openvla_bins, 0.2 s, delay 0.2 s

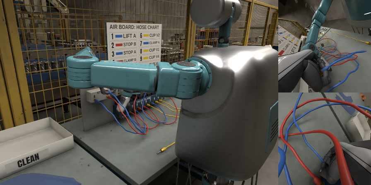R -82 143 1178, 13 72 69, -65 58 -49, 0, tips 18 37 106, 19 52 107, 7 45 63. L -148 11 979, -2 95 32, -72 21 -66, 2, tips 18 -34 106, 19 -57 107, 6 -45 62. Base. Camera 541, 0 -95 -30

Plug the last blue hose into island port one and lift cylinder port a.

129 127 127 128 128 128 9 126 115 134 125 142 133 128 127 132 128 128 128 128 128 128 2 128 128 128 128 128 128 128 128 128 128 128 128
